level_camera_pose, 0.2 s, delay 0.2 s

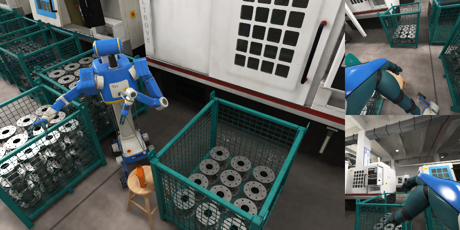R -950 1055 1141, 31 42 -85, -64 -58 -51, 74, tips 15 2 125, 24 91 126, 6 92 125. L -477 1199 1471, -41 87 28, 6 -28 96, 96, tips 15 12 123, 21 -106 124, 4 -106 125. Base. Camera 2148, -4 63 77, 100 6 0
R262764535531542415436442449074t500500500i500500500m500500500 L381800618459587528506472596096t500500500i500500500m500500500 B500500500

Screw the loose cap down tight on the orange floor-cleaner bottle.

R287772536538558428463438431068t500507500i500496500m500496500 L384796615458589516481474595096
